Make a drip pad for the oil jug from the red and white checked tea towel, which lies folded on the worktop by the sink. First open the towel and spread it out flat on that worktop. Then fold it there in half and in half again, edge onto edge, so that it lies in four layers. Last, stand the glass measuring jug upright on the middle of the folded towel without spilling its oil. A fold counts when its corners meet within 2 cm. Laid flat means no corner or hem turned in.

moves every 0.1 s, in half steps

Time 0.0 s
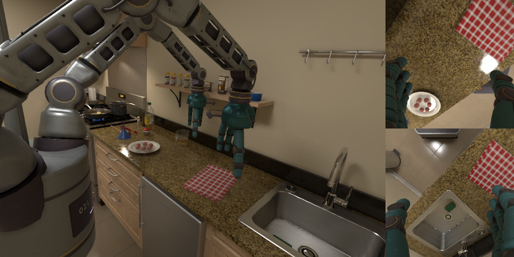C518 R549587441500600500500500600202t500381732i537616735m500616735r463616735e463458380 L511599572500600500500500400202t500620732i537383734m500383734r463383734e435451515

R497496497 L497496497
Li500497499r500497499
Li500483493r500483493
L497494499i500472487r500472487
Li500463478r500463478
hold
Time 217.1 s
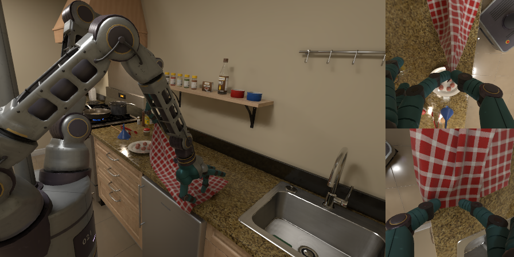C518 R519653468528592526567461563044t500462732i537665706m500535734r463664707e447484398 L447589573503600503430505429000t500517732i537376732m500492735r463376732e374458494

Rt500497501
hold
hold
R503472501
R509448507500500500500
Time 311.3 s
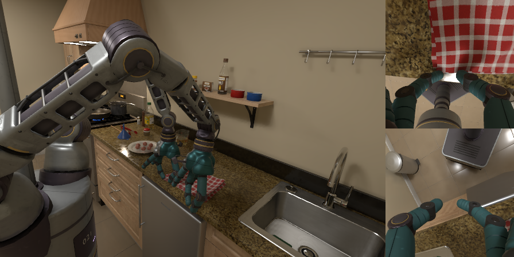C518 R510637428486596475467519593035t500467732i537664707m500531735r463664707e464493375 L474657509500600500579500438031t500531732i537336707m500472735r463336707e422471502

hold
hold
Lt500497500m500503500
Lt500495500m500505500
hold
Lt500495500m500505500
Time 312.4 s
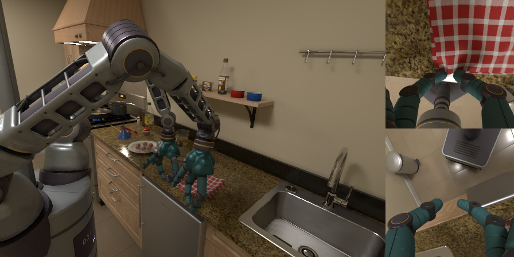C518 R510637428486596475467519593035t500467732i537664707m500531735r463664707e464493375 L474657509500600500579500438015t500524732i537336707m500481735r463336707e422471502

Lm500505500
Lm500505500
Lm500505500
Lm500505500
Lm500506500
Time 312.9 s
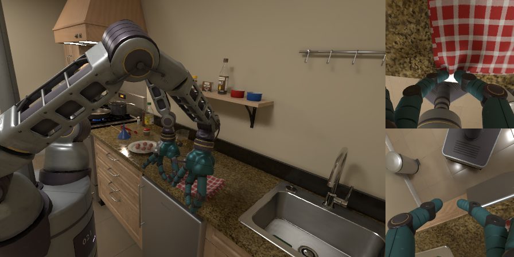C518 R510637428486596475467519593035t500467732i537664707m500531735r463664707e464493375 L474657509500600500579500438011t500525732i537336707m500486735r463336707e422471502

Lt500498499m500504498
Lt500493498i500503503m500509496r500505504
Lt500489496i500509508m500514493r500510508
Lt500488496i500511509m500516493r500510508
L497500497i500513510m500511495r500510508
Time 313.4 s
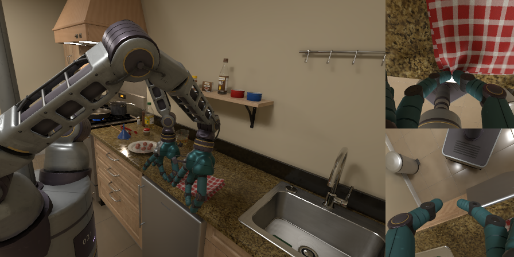C518 R510637428486596475467519593035t500467732i537664707m500531735r463664707e464493375 L474657509500600500579500438000t500521731i537346715m500493732r463345714e422471502

Li500512509r500510507
Li500511507r500511507
Li500511507r500511507
Li500509505r500511507
Li500510505r500511506
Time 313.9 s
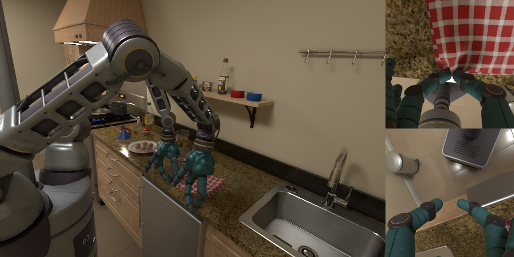C518 R510637428486596475467519593035t500467732i537664707m500531735r463664707e464493375 L474657509500600500579500438000t500521731i537362726m500493732r463362725e422471502

L497494499t500494498i500504502m500508497r500505503
L497490499t500500499i500489493m500497499r500489493
L497488497t500507501i500479486m500484502r500479486
L497488497t500509501i500479486m500480502r500479486
L497490499i500481486m500482503r500483487
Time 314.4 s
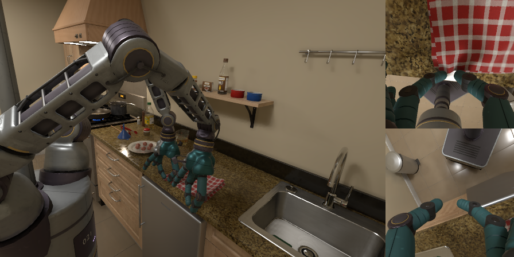C518 R510637428486596475467519593035t500467732i537664707m500531735r463664707e464493375 L474656508500600500579500438021t500527731i537345714m500477734r463345714e421471501

L497492499t500505501m500491501r500489491
L499490498r500493494
L499488498i500498498
L499480498
L497470497
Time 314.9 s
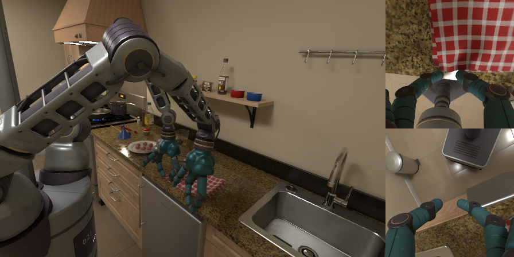C518 R510637428486596475467519593035t500467732i537664707m500531735r463664707e464493375 L474653509500600500579500438030t500530732i537336707m500472734r463336706e419470501

L501452502
L507436508
L517428524
L523430540
L528440560
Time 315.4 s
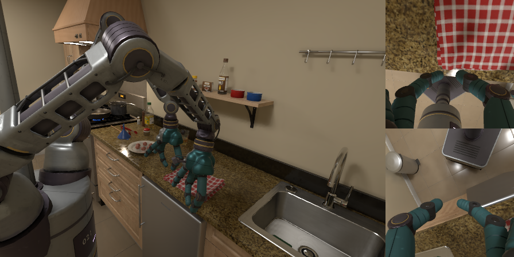C518 R510637428486596475467519593035t500467732i537664707m500531735r463664707e464493375 L477638515500600500579500438030t500530732i537336707m500472734r463336706e407465501

L536452570
L533466560
L518482532
hold
hold
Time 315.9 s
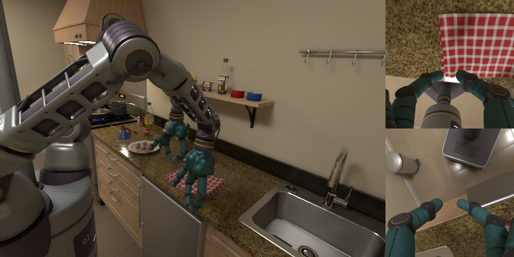C518 R510637428486596475467519593035t500467732i537664707m500531735r463664707e464493375 L482633524500600499579500438030t500530732i537336707m500472734r463336706e407466503

hold
R485496523510494492500 L499492520502512499500
R473494548520488484500 L501488542502524499500
R462490565527484480500 L499482556500532500500
R463488567528484479500 L497484555500530500500
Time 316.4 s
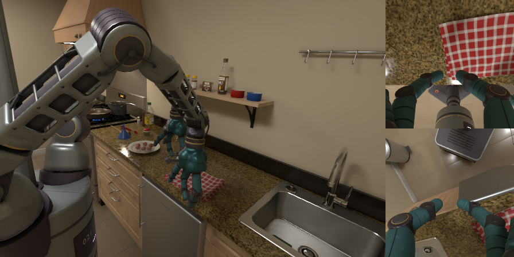C518 R506637438498599487462512592035t500467732i537664707m500531735r463664707e460487373 L483631533500600500567500426030t500530732i537336707m500472734r463336706e407466504

R466490564530484478500 L500484553500530500500
R469492560530484478500 L500486551502530499500
R469492560530484478500 L500484551502530499500
R467492561529484481500 L498484552502528499500
R467494561529482481500 L498484554502528499500
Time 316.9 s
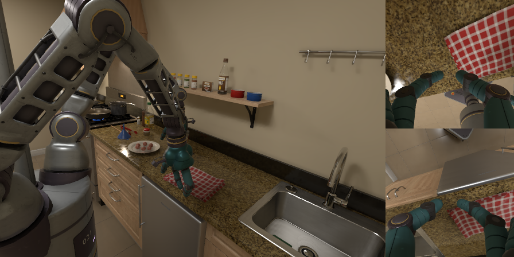C518 R499636455517598511451499587035t500467732i537664707m500531735r463664707e449478370 L483627546500600500545500411030t500530732i537336707m500472734r463336706e407468507

R467498561528484479500 L500484553502528499500
R466500570525486480500 L500484553502528499500
R464502575519486482500e452484573 L500486551502528499500
R469504573513488483500e461492578 L498488548502526499500
R472508563509492484500e463500580 L499490539502522499500
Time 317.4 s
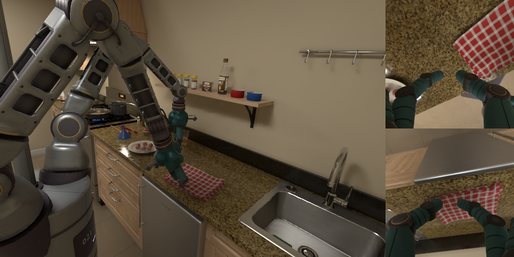C518 R493637474530591529441494580035t500467732i537664707m500531735r463664707e438472382 L483625560501600500521500402030t500530732i537336707m500472734r463336706e408470511

R476510558508494486500e468504576 L498492530503520501500
R477510553508492486500e482510560 L498492529503520501500
R476508551506492487500e511520534 L498492529502518499500
R477506553508492486500e530528519 L498492530502518499500
R475508565510492486500 L497492537500522500500
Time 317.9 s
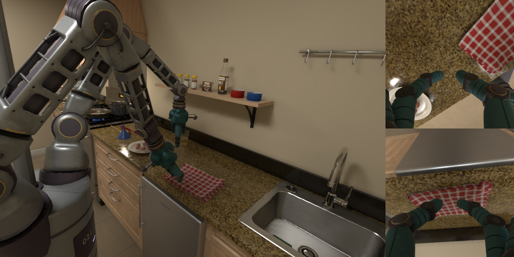C518 R488640488537586535436497577035t500467732i537664707m500531735r463664707e436475394 L484624568501600500503500400030t500530732i537336707m500472734r463336706e409472513

R471512579513490483500 L499490543500528500500
R472512585512490481500 L497490550500528500500
R471512583513490483500 L496492548502528499500
R474508569513490484500 L497492544502526499500
R479506553512492487500e528540535 L497490537502524499500
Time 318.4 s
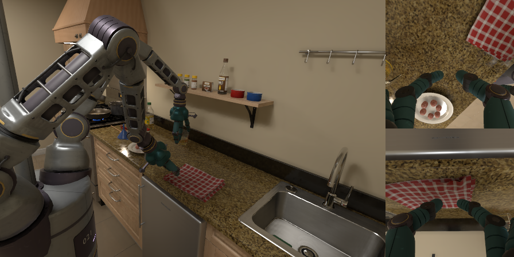C518 R482644508546577545430500572035t500467732i537664707m500531735r463664707e444486404 L484623580501600500478500402030t500530732i537336707m500472734r463336706e411476518

R487502528e516526522 L498492522503514501500
R493498511
hold
hold
hold
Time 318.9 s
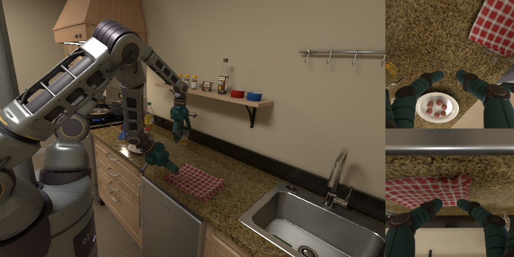C518 R481644511547575547429500571035t500467732i537664707m500531735r463664707e446488406 L483622582500600501474501403030t500530732i537336707m500472734r463336706e411476519

hold
R497498499
R499498498
hold
hold
hold
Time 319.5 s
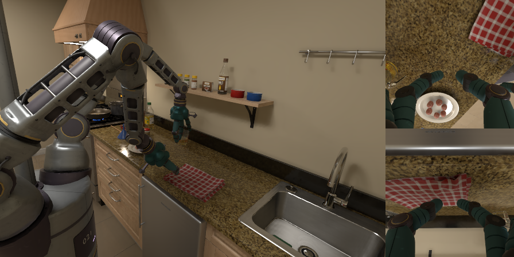C518 R481644511547575547429500571035t500467732i537664707m500531735r463664707e446488406 L484622582500600501474501403030t500530732i537336707m500472734r463336706e411476519

R497498497491498505500t500501500m500498500
R495498498483498513500t500502500i500499501m500496499r500498501
R494494502482498515500t500501500i500500499m500498500r500501500
R492492503484498514500t500502500i500499501m500496499r500499501e444478533
R495492504485498512500t500500501i500501499m500501500r500501499e465490526
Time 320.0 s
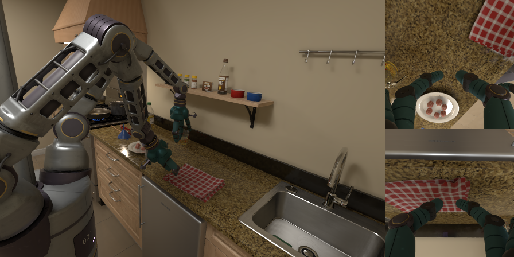C518 R480645511539583540428501569031t500468731i537663707m500528734r463664707e437483410 L483622582500600501474501403030t500530732i537336707m500472734r463336706e411476519

R495492504485498512500e494504513
R495496504485498512500r500501499e530520495
R496498501483498513500
R494500502482498515500
R494498502481498518500t500500499
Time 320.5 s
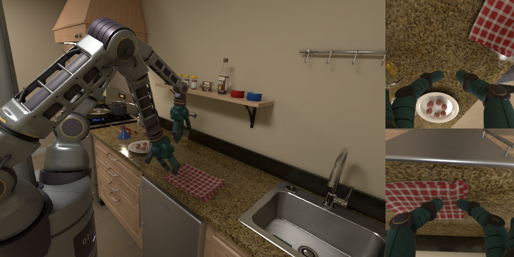C518 R479645512529592528426503567032t500468732i537664707m500529734r463664706e443487408 L483622582500600501474501403030t500530732i537336707m500472734r463336706e411476519

R494500502479498518500
R492504503478496516500
R491512503477496513500
R489518506476498509500
R489524506475498507500
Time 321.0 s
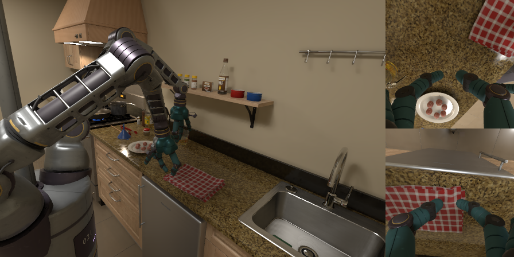C518 R477648512516598510423506564032t500468731i537664707m500529734r463664706e455500411 L483622582500600501474501403030t500530732i537336707m500472734r463336706e411476519

R490524508474498505500
R491524505474498505500
R493518505480500503500
R496510500490500502500
hold
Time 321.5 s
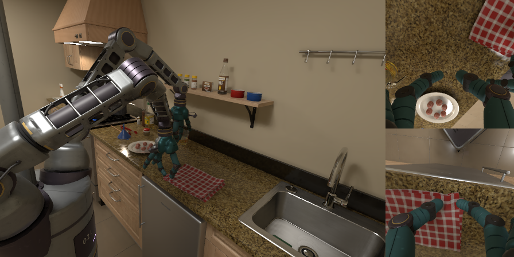C518 R475653514510599491422514561032t500468731i537664707m500529734r463664706e455513424 L484623582500600501474501403030t500530732i537336707m500472734r463336706e411476518

R499496496501500497500
hold
hold
R496500500
R493502498
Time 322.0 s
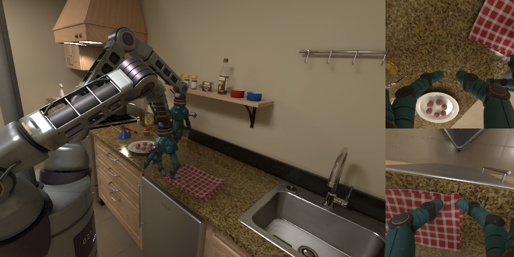C518 R475653514511599491422514561032t500468731i537664707m500529734r463664706e454512424 L483622582500600501474501403030t500530732i537336707m500472734r463336706e411476519

R493506498
R496506500
R496506500
R497506499
R497506497
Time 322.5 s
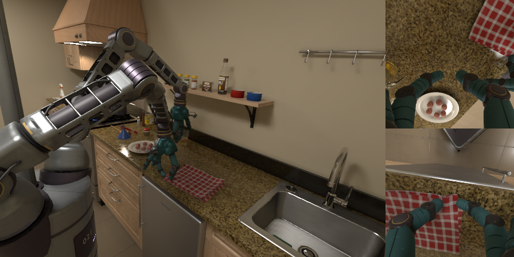C518 R474656514511599491422514561032t500468731i537664707m500529734r463664706e454513425 L483622582500600501474501403030t500530732i537336707m500472734r463336706e411476518

R497506497t500501500i500499501m500498500r500499501
R499496496t500504499i500494505m500494499r500494506
Rt500507498i500490508m500490497r500490508
Rt500508498i500490508m500490497r500490508
Rt500507498i500490508m500492497r500486511
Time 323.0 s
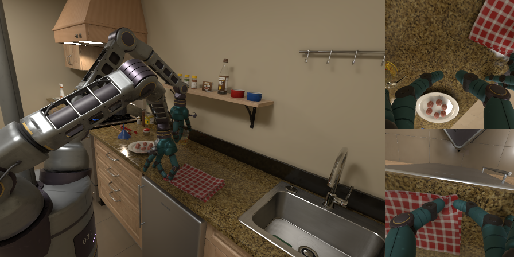C518 R474656514511599491422514561017t500474730i537655714m500519731r463652717e454513425 L484622582500600501474501403030t500530732i537336707m500472734r463336706e411476519

Rt500505499i500490507m500495499r500493505
Rt500504499i500489507m500496499r500496503
Rt500501500i500489507m500500501r500498501
Rt500499501i500489507m500503502
Ri500489506m500505503r500501499
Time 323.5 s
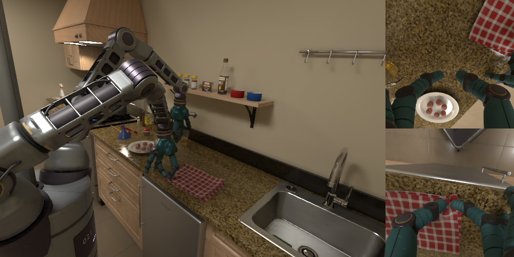C518 R474656514511599492422514561010t500478729i537640724m500516731r463644723e455513425 L483622582500600501474501403030t500530732i537336707m500472734r463336706e411476519

R497498499t500498501i500494503r500499500
R497500497t500498501i500502499m500503501r500501499
R496500495i500508495m500502501r500503498
R495498493i500512493m500502501r500504497
R493496494t500499501i500512492m500502501r500506495
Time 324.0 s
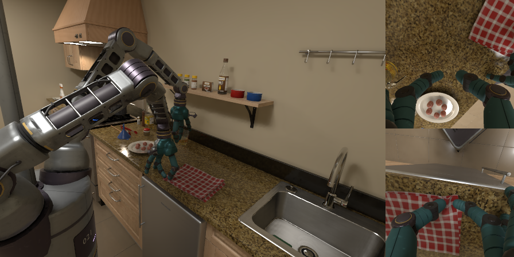C518 R474656513511599492422514561016t500476731i537643722m500520733r463646721e455513424 L484622582500600501474501403030t500530732i537336707m500472734r463336706e411476519

R493496492i500511493m500502501r500507494
R492498490i500509494r500508494
Ri500507495r500507495
R495498493i500505496r500506496
Rr500504497
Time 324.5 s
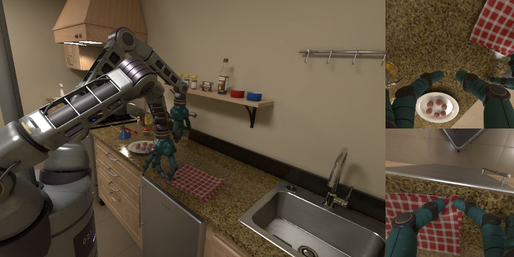C518 R473656512512599492422514561018t500475731i537656713m500521734r463657713e454512424 L483622582500600501474501403030t500530732i537336707m500472734r463336706e411476519

Ri500503498
Ri500502498r500502499
hold
R497492499t500499500i500501498m500503501r500502498
R497484499t500495500i500507494m500507501r500503497
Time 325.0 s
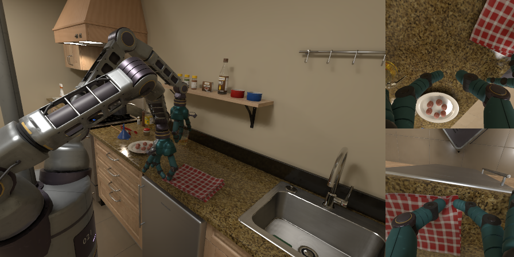C518 R473656512511599492422514561018t500475731i537654716m500521734r463660710e454512424 L483622582500600501474501403030t500530732i537336707m500472734r463336706e411476519

R497480499t500492500i500512489m500509501r500504496
R499482496m500508500
R500486496504500505500i500506494r500502498
R503488497509500512500i500504496m500502500
R506490493512502515500
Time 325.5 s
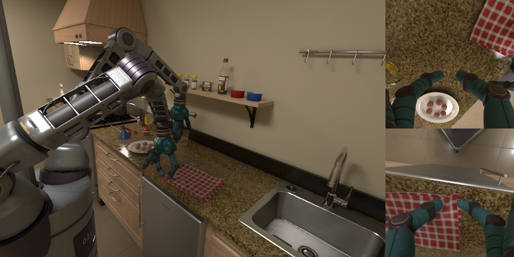C518 R473653512508599494421510561035t500467731i537658712m500531734r463664707e456510420 L483622582500600501474501403030t500530732i537336707m500472734r463336706e411476519

R507494491513502517500i500504496
R504494494509500512500i500504496
R501494497505500507500i500504496
R496496500i500504496
Ri500508493
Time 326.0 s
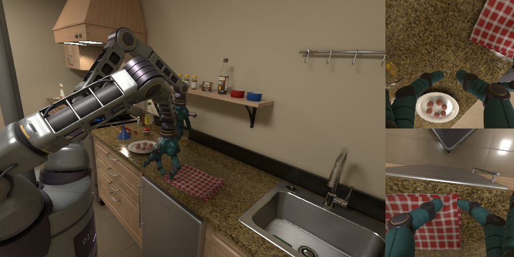C518 R474652511500600500421500561036t500467732i537655714m500531734r463664706e462512414 L483622582500600501474501403030t500530732i537336707m500472734r463336706e411476519

Ri500509492
hold
Ri500506494
Ri500506494
R499494496i500506494
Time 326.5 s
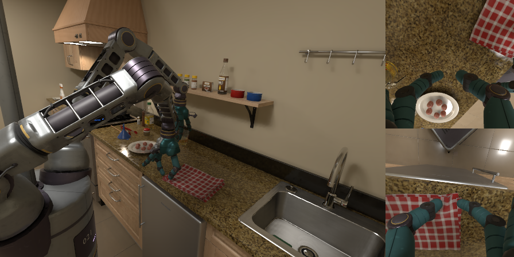C518 R474652511500600500421500562036t500467731i537659711m500531734r463664706e462512414 L484622582500600501474501403030t500530732i537336707m500472734r463336706e411476519

Ri500504496
hold
R497498499
Ri500504496
R497498499i500504496
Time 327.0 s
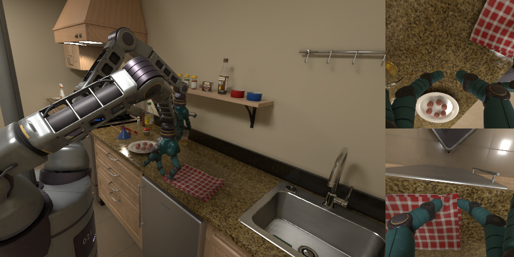C518 R474652511500600500421500562036t500467731i537657713m500531734r463664706e462512414 L483622582500600501474501403030t500530732i537336707m500472734r463336706e411476519

R497502499i500504496
R498506501i500508493
R498510501
R498510501500500500500
R497510499i500506494
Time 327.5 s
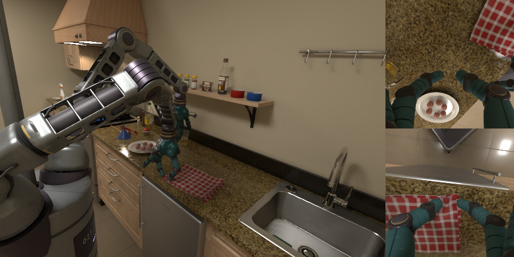C518 R474655512500600500421500561036t500467731i537661709m500531734r463664706e462513415 L483622582500600501474501403030t500530732i537336707m500472734r463336706e411476519

R497508499i500504496
Ri500504496
Ri500506495
hold
Ri500504496
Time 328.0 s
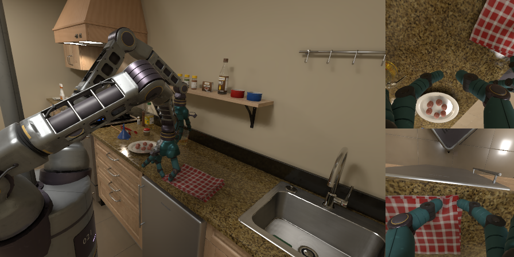C518 R474656512500600500421500561036t500467731i537665706m500531734r463664706e462514415 L483622582500600501474501403030t500530732i537336707m500472734r463336706e411476519

Rt500500501i500500499
R499498498i500499501
R497500499
R497502499
R497502499t500499500
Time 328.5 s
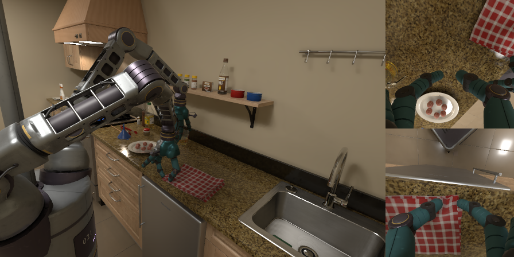C518 R474656512500600500421500562035t500467732i537664706m500531734r463664706e462514416 L483622582500600501474501403030t500530732i537336707m500472734r463336706e411476519

hold
hold
Rt500505500m500496500
Rm500495500
hold
R497502497t500505500m500495500
